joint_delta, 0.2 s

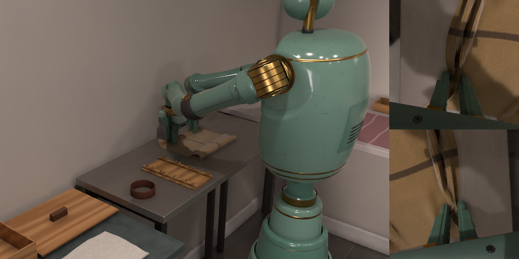R joints 66 8 -77 54 91 -96 -16, 545 -79 873, 0 0 -100, 100 -1 0, 13. L joints 61 4 -65 51 83 -102 -18, 546 62 873, 1 0 -100, -100 1 -1, 16. Torso joints 404. Base. Camera -624 1520 1728, 54 -74 -40, -80 -60 3

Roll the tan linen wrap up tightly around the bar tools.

R495507498512500499506494 L496500497502501495505492 B500500500
